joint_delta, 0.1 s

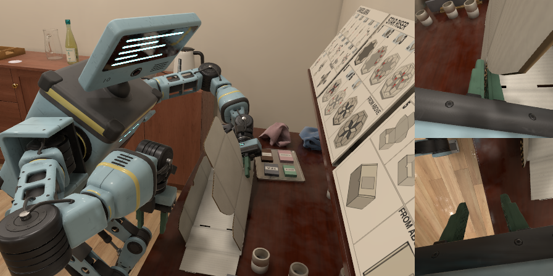R joints 132 63 -89 141 101 -93 -12, 339 -238 86, -7 0 -100, 100 1 -7, 50. L joints 139 47 -121 106 -13 22 -112, 548 78 91, 16 -88 -45, -90 5 -43, 2. Torso joints 281. Base. Camera 609 -874 669, -18 88 -43, 98 22 4

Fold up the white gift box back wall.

R503500503500504498500500 L516481482468531539541498 T497 B500500500
